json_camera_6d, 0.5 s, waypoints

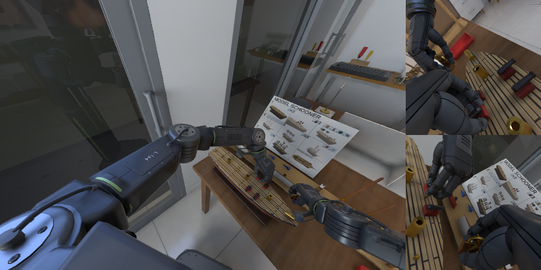R 348 239 521, 3 59 81, 19 -80 57, 11, tips 12 26 104, 20 49 105, 5 50 105, -8 36 47, -18 35 43. L 255 189 603, 3 72 70, -62 -54 58, 13, tips 13 -25 104, 20 -50 105, 5 -51 105, -9 -36 47, -18 -35 43. Base. Camera 1415, 0 -72 -69
{"right": {"position": [0.348, 0.239, 0.521], "rotation": [-0.982, -0.131, 0.137, 0.186, -0.797, 0.574], "gripper": 0.011, "thumb": [0.012, 0.026, 0.104], "index": [0.020, 0.049, 0.105], "middle": [0.005, 0.050, 0.105], "ring": [-0.008, 0.036, 0.047], "little": [-0.018, 0.035, 0.043]}, "left": {"position": [0.255, 0.189, 0.603], "rotation": [-0.786, 0.448, -0.427, -0.618, -0.536, 0.575], "gripper": 0.013, "thumb": [0.013, -0.025, 0.104], "index": [0.020, -0.050, 0.105], "middle": [0.005, -0.051, 0.105], "ring": [-0.009, -0.036, 0.047], "little": [-0.018, -0.035, 0.043]}, "base": [0.000, 0.000, 0.000]}

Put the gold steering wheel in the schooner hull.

{"right": {"position": [0.348, 0.239, 0.521], "rotation": [-0.982, -0.131, 0.137, 0.186, -0.798, 0.573], "gripper": 0.000, "thumb": [0.014, 0.043, 0.098], "index": [0.019, 0.041, 0.102], "middle": [0.005, 0.042, 0.102], "ring": [-0.008, 0.036, 0.047], "little": [-0.018, 0.035, 0.043]}, "left": {"position": [0.254, 0.191, 0.605], "rotation": [-0.784, 0.472, -0.402, -0.617, -0.525, 0.586], "gripper": 0.000, "thumb": [0.015, -0.041, 0.099], "index": [0.019, -0.042, 0.103], "middle": [0.005, -0.043, 0.102], "ring": [-0.009, -0.035, 0.047], "little": [-0.018, -0.034, 0.044]}, "base": [0.000, 0.000, 0.000]}
